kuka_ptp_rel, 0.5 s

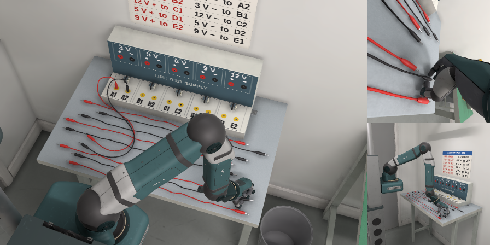R joints 44 55 123 -40 -34, 397 -338 2, -12 -35 -93, 95 -31 0, 8, tips 17 31 106, 18 63 107, 6 43 74. Torso joints 706. Base. Camera -316 -374 1517, 52 20 -83, 36 -93 0

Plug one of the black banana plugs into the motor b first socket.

PTP_REL {A1 -0.18, A2 1.49, A3 -1.06, A4 -0.37, A5 0.11}
GRIP(0.1)
SET_thumb({thumb_x -0.2, thumb_y 5.0, thumb_z -0.5})
SET_index({index_x 1.1, index_y -7.4, index_z 0.7})
